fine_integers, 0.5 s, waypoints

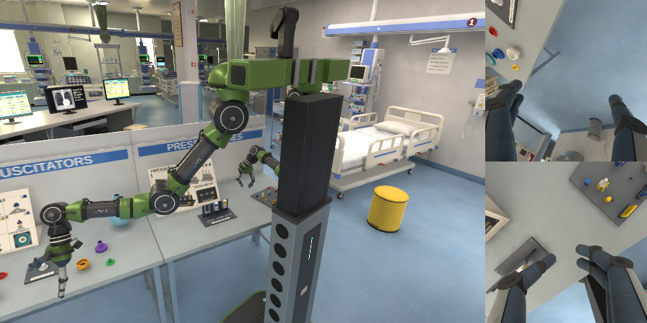R 441 -220 937, 0 -4 -100, -73 -68 2, 30, tips 0 -24 145, 12 23 146, -12 23 146. L 320 820 987, 18 44 -88, -89 -30 -34, 126, tips 0 75 145, 12 -73 147, -12 -73 147. Base. Camera -602 794 1717, 67 -63 -39, -68 -73 2
44132,-21983,93714,28494,-12412,259,2971,0,-2402,14539,1152,2270,14639,-1151,2289,14645,31976,81987,98688,-21967,14814,1324,12610,0,7518,14543,1152,-7300,14660,-1151,-7300,14660,0,0,0

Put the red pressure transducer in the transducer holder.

38577,-43626,90772,27318,-15500,36,3173,0,-2417,14535,1151,2428,14637,-1152,2431,14643,31983,81985,98691,-21964,14812,1338,12610,0,7520,14542,1152,-7310,14652,-1151,-7310,14652,-4,-2,0
